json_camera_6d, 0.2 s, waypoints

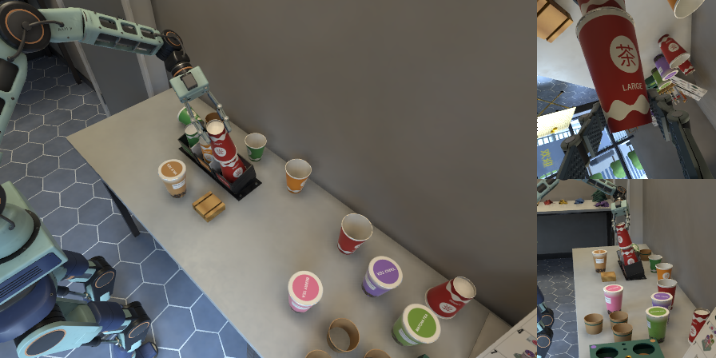R -154 -142 909, 49 87 5, 86 -49 15, 57. Base. Camera 915, 6 -63 -78
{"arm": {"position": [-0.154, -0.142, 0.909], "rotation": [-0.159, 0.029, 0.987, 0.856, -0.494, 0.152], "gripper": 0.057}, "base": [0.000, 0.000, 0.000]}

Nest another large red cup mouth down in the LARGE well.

{"arm": {"position": [-0.154, -0.142, 0.909], "rotation": [-0.160, 0.028, 0.987, 0.852, -0.501, 0.152], "gripper": 0.056}, "base": [0.000, 0.000, 0.000]}
